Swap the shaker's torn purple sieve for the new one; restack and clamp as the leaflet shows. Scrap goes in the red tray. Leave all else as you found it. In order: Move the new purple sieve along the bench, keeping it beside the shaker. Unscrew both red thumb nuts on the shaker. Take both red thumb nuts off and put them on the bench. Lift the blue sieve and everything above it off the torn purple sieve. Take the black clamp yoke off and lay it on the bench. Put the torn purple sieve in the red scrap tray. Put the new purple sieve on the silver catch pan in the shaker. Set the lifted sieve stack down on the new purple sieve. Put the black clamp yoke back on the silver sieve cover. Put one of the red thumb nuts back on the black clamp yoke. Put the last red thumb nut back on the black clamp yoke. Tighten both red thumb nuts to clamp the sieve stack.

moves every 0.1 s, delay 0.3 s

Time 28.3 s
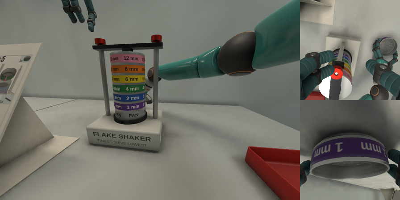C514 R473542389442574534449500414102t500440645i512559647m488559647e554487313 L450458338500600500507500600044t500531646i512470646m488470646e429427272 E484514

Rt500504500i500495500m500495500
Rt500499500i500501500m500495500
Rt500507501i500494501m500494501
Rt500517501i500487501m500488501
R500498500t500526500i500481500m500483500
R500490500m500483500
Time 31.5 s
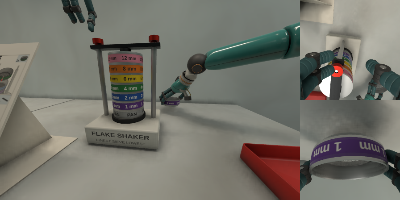C515 R530533383474574562407500462092t500443646i512553647m488552647e602473302 L450458338500600500507500600044t500531646i512470646m488470646e429427271 E484514

B483530460
B485526465
B489519473
B494511484
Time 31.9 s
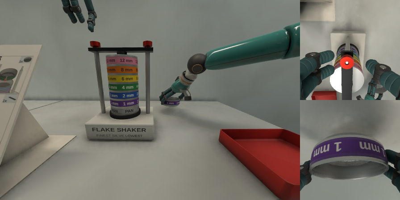C514 R530532383474574562407500462092t500443646i512553647m488552647e602473305 L450458338500600500507500600044t500531646i512470646m488470646e429427272 E484514

hold
hold
hold
hold
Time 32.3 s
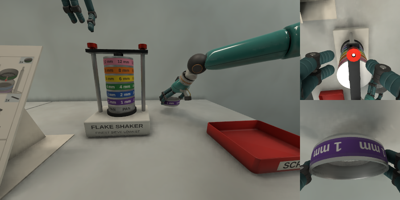C514 R530532383475574562407500462092t500443646i512553647m488552647e603473303 L450458338500600500507500600044t500531646i512470646m488470646e429427272 E484514

hold
hold
hold
R500509500
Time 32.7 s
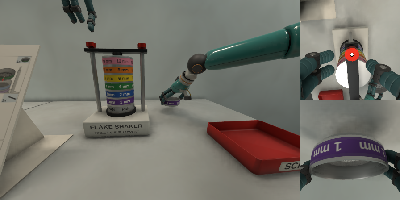C514 R530532383475574562407500462092t500443646i512553647m488552647e603473303 L450458338500600500507500600044t500531646i512470646m488470646e429427272 E484514

R500517500
R500518500
R501514500
R501512500
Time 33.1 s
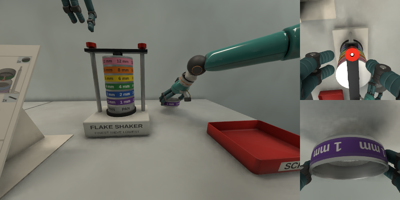C514 R530536383474574562408500462092t500443646i512553647m488552647e602475303 L450458338500600500507500600044t500531646i512470646m488470646e429427272 E484514

R500511499
R499506500
hold
hold
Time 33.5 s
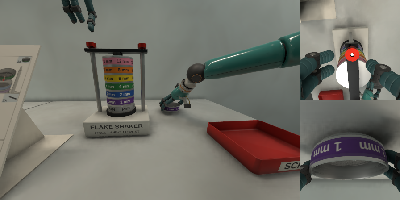C514 R530541383474574562407500462092t500443646i512553647m488552647e602478303 L450458338500600500507500600044t500531646i512470646m488470646e429427272 E484514

hold
Rt500513501i500490501m500490501
R500501500t500501500i500500501m500500501
R500500500t500499500i500502500m500502500
R501499499t500498500i500502500m500502500
R502493497t500497500i500503500m500503500
R502486495t500493500i500507500m500508500
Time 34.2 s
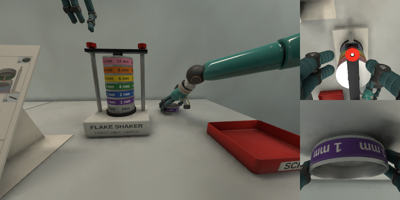C514 R530542383475574562408500462096t500442645i512555647m488554647e601479303 L450458338500600500507500600044t500531646i512470646m488470646e429427272 E484514

R503480492i500508500m500509500
R504479491t500496500
R503482492
R502488495
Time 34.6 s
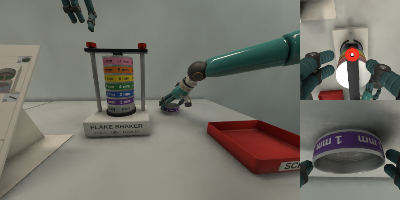C514 R531536381475574562408500462109t500435645i512561647m488561647e604476302 L450458338500600500507500600044t500531646i512470646m488470646e429427272 E484514

R501494498t500501500
R501498499
hold
hold
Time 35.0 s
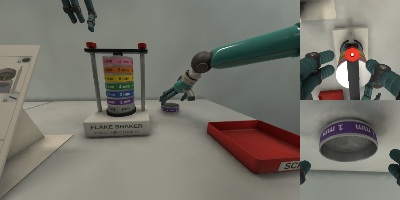C514 R532531378475574562407500462112t500434645i512564647m488564647e606472300 L450458338500600500507500600044t500531646i512470646m488470646e429427272 E484514

R498491497497508502500t500505501i500497500m500497500
R497479494494517504500t500512501i500489500m500489500
R496467490492526506500t500511500i500489500
R495459487489534507500t500508500i500489500m500489500e480484513
R494453485487539508500t500504500i500489500m500489500e473480516
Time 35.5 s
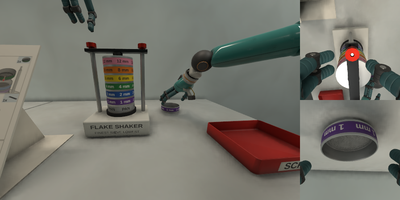C514 R531528377478575562405497470107t500438646i512562647m488562647e605471301 L450458338500600500507500600044t500531646i512470646m488470646e429427272 E484514

R494449485487541509500t500504500i500489500m500489500
R495450485487541509500t500505500i500489500m500489500
R495450485486542509500t500507500i500489500m500489500
R495450485486542509500t500508500i500488500m500488500e464473511
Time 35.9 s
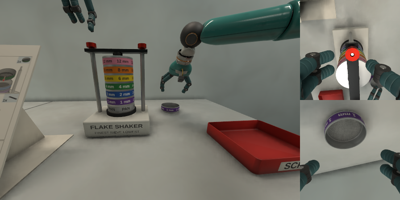C514 R530510371499583555404485521083t500448646i512547647m488548647e595464307 L450458338500600500507500600044t500531646i512470646m488470646e429427272 E484514

R495450486486541508500t500509500i500495500m500490500e467461505
R496449486487541508500t500508500i500495500m500495500e470451499
R496450486487541509500t500511500i500496500m500497500e474450494
R493454485489542509500t500502499i500496499m500497499e475455491 Le500500500
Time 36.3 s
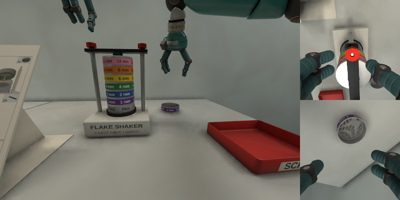C514 R528492365513592536431482571065t500454646i512536647m488537647e584456311 L450458338500600500507500600044t500531646i512470646m488470646e429427272 E484514

R489460485491544508500t500508498i500491498m500492498e475460489
R481471485495544507500t500502500i500499500m500499500e478467489
R474481484498544506500t500510498i500495499m500495499e482475490
R469490483501545504500t500502501i500503501m500503501
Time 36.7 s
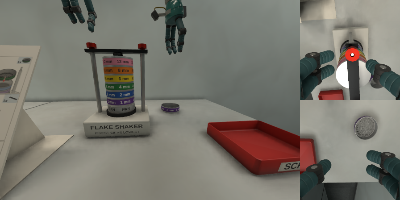C514 R525469358513599506496494600048t500464646i512530647m488530647e570432307 L450458338500600500507500600044t500531646i512470646m488470646e429427272 E484514

R467495484502545503500
R466496484502545503500
R466496483502545502500t500499500i500502500e485491495
R468496484502542502500e485490494
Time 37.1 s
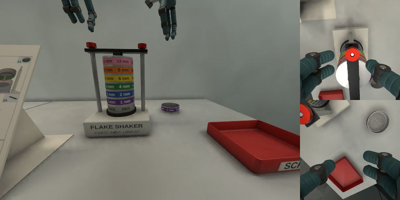C514 R514461350506600498559498581039t500471645i512527646m488527646e563424305 L450458338500600500507500600044t500531646i512470646m488470646e429427272 E484514

R471496486502537502500e486491494
R479498490502528502500
R486498493501518501500
R493500497500510501500
